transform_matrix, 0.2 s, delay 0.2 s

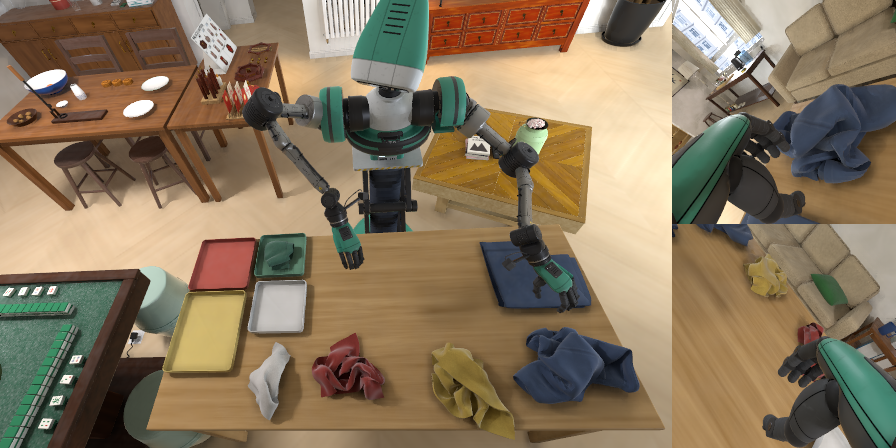R 487 -151 183, 0 0 -100, 91 42 0, 48, tips 15 15 124, 21 78 126, 4 79 125, -12 79 121, -28 80 110. L 655 426 148, 22 16 -96, -77 -58 -28, 50, tips 15 -15 124, 21 -79 125, 4 -80 125, -12 -79 122, -27 -82 109. Base. Camera 1068 -118 1108, -61 -8 -79, -1 100 -9
right matrix: -0.421 0.907 -0.001 0.487 0.907 0.421 0.003 -0.151 0.003 0.001 -1.000 0.183; gripper: 0.048; thumb: 0.015 0.015 0.124; index: 0.021 0.078 0.126; middle: 0.004 0.079 0.125; ring: -0.012 0.079 0.121; little: -0.028 0.080 0.110
left matrix: 0.602 -0.767 0.222 0.655 -0.799 -0.579 0.164 0.426 0.003 -0.276 -0.961 0.148; gripper: 0.050; thumb: 0.015 -0.015 0.124; index: 0.021 -0.079 0.125; middle: 0.004 -0.080 0.125; ring: -0.012 -0.079 0.122; little: -0.027 -0.082 0.109
base: 0.000 0.000 0.000

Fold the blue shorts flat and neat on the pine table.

right matrix: -0.421 0.907 -0.001 0.487 0.907 0.421 0.003 -0.151 0.004 0.000 -1.000 0.183; thumb: 0.015 0.014 0.124; ring: -0.012 0.080 0.121; little: -0.028 0.080 0.109
left matrix: 0.470 -0.814 0.340 0.685 -0.883 -0.435 0.177 0.435 0.004 -0.384 -0.924 0.099; thumb: 0.015 -0.014 0.124
